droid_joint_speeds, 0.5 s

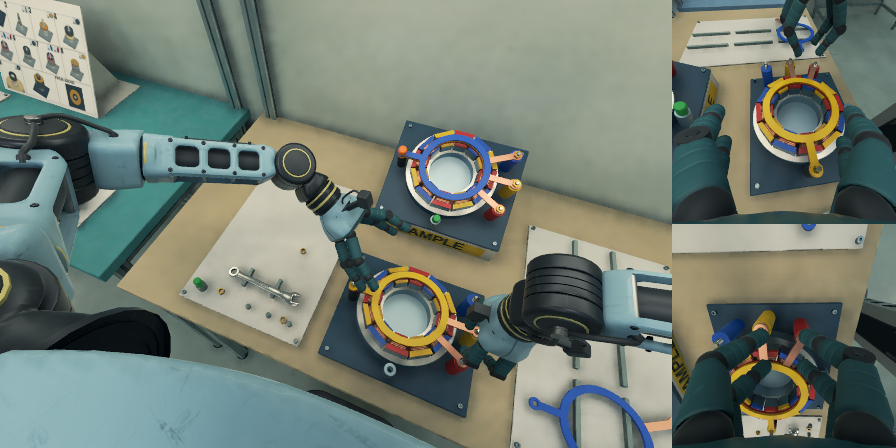R joints 100 47 -124 134 -106 66 90, 320 -144 1001, 3 0 -100, -100 1 -3, 28, tips 19 -22 131, 19 22 131, -19 22 131, -19 -22 131. L joints 68 56 -95 107 128 -42 12, 397 49 1030, -12 -81 -57, -99 15 0, 112, tips 18 66 131, 19 -66 131, -19 -66 131, -19 66 131. Torso joints 843. Base. Camera 119 27 1531, 51 21 -83, 38 -93 0

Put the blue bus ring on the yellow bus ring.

[-0.16, 0.84, 0.01, 0.05, -0.17, 0.09, -0.72, 0.75, 0.000, 0.000, 0.000, 0.000, 0.000, 0.000, 0.000, 0.000, 0.000, 0.000, 0.000, 0.000, 0.01, 0.00, 0.00, 0.01, 0.00, 0.00, 0.01, 0.00, 0.000, 0.000, 0.000, 0.000, 0.000, 0.000, 0.000, 0.000, 0.000, 0.000, 0.000, 0.000, -0.003, 0.000, 0.000, 0.000]
